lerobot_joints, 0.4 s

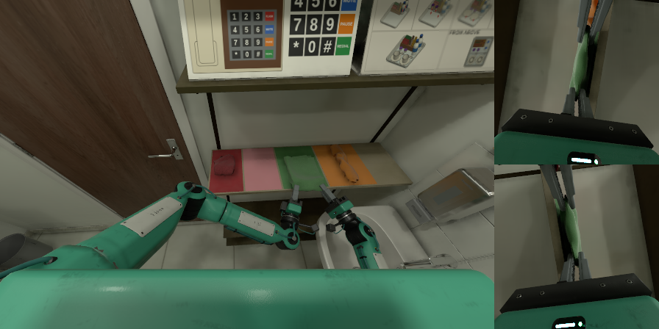R joints -22 20 9 106 -50 30 -20, 505 -321 1024, 89 44 10, -11 -1 99, 9. L joints 52 -6 -117 83 -44 -89 19, 501 -209 1023, 94 -32 10, 11 1 -99, 8. Torso joints 841. Base. Head 0 50. Camera 131 -2 1628, 64 0 -77, 0 -100 0
{"right_j1.pos": -21.8, "right_j2.pos": 19.6, "right_j3.pos": 8.9, "right_j4.pos": 106.3, "right_j5.pos": -50.3, "right_j6.pos": 30.2, "right_j7.pos": -20.1, "right_grip.pos": 8, "left_j1.pos": 52.2, "left_j2.pos": -6.1, "left_j3.pos": -116.6, "left_j4.pos": 82.7, "left_j5.pos": -44.5, "left_j6.pos": -89.2, "left_j7.pos": 19.5, "left_grip.pos": 7, "t1.pos": 841.1, "forward.pos": 0.0, "left.pos": 0.0, "turn_left.pos": 0.0, "pan.pos": 0.0, "tilt.pos": 50.0}

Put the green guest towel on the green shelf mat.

{"right_j1.pos": -22.8, "right_j2.pos": 44.5, "right_j3.pos": -6.4, "right_j4.pos": 114.0, "right_j5.pos": -53.8, "right_j6.pos": 4.8, "right_j7.pos": 3.8, "right_grip.pos": 5, "left_j1.pos": 53.0, "left_j2.pos": -3.5, "left_j3.pos": -109.8, "left_j4.pos": 90.2, "left_j5.pos": -30.3, "left_j6.pos": -84.2, "left_j7.pos": 16.3, "left_grip.pos": 0, "t1.pos": 840.0, "forward.pos": 0.0, "left.pos": 0.0, "turn_left.pos": 0.0, "pan.pos": 0.0, "tilt.pos": 49.9}
